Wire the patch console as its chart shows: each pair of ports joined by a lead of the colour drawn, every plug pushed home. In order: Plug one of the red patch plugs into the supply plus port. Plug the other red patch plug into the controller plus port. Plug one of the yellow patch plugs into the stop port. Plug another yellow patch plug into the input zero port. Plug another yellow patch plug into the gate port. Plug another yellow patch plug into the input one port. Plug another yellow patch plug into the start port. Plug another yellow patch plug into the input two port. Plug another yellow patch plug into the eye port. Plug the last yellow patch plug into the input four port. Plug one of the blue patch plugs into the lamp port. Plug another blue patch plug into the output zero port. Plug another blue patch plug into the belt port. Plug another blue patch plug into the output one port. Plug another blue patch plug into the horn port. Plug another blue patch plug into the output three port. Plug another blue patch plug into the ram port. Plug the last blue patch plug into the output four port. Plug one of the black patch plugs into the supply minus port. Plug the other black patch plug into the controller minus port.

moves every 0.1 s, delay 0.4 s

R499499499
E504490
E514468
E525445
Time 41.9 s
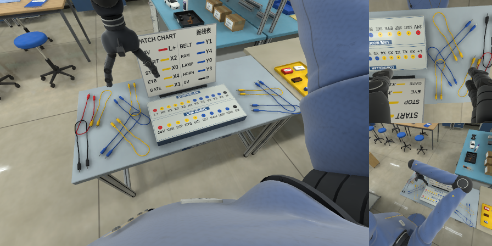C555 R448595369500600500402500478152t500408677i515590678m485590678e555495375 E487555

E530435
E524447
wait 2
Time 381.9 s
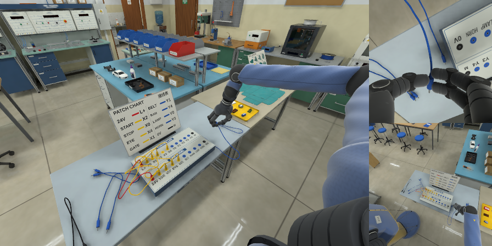C539 R551654438487598515402489484003t500486659i515510659m485513661e643548357 E477538

R491487491492530503500e484477510
R491486492491529505500e490478505
R491485492491529506500e495494503
R492487491492529507500
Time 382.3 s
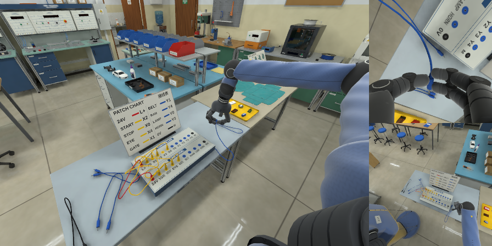C539 R549649436494598516406489532003t500486659i515510659m485513661e640547360 E477538

R492488491493529508500
R490487490494529510500
R489487489495529510500
R490487489496528511500
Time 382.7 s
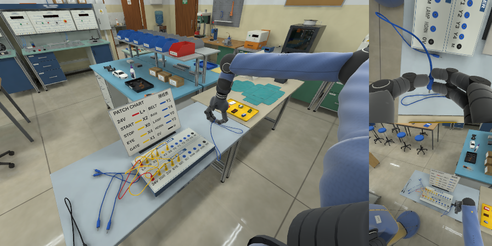C539 R545644433493599507431490571003t500486659i515510659m485513661e636540362 E477538

R489488489497527512500e524508480
R489490486498523515500
R486492484499518519500
R483495482500511525500
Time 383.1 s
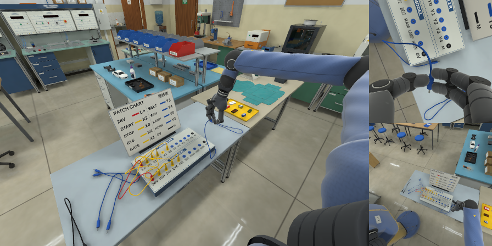C539 R541640429483598503465491593003t500486659i515510659m485513661e640543358 E477538

R480498479501504529500
R480501479503500531500
R479504480503498532500
R481508481503498532500
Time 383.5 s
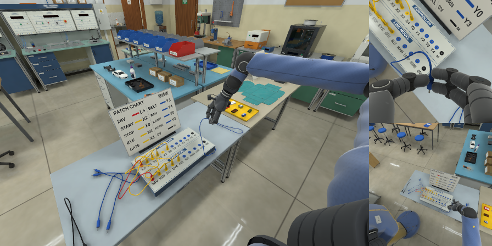C539 R535635424463592510507492599003t500486659i515510659m485513661e652547348 E477538

R482511482503498531500
R484517483503499529500
R485524484504499527500
R488532486503500523500e490515515
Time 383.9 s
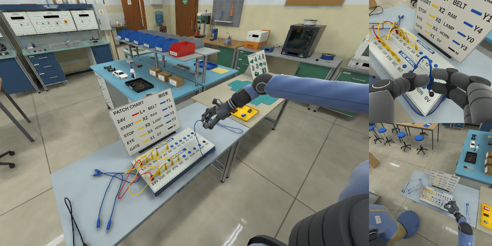C539 R524635416428569513513495599003t500486659i515510660m485513661e666557331 E477538

R492537490502500516500
R495537494502500510500
R498534496
R499526497
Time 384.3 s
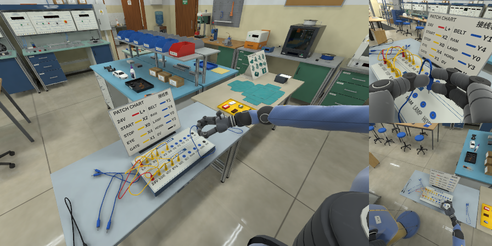C539 R516641409407534512512497599003t500487659i515510660m485513661e669563327 E477538

R500516498
R500508498
R499503498501501500500
R499500499
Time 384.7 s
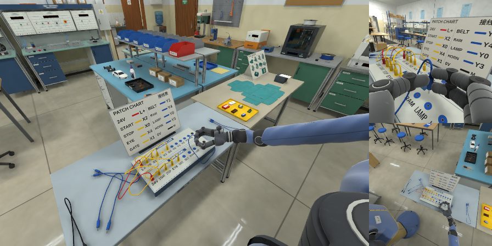C539 R514656407403519512512498599003t500486659i515510660m485513661e663570334 E477538

hold
hold
hold
hold
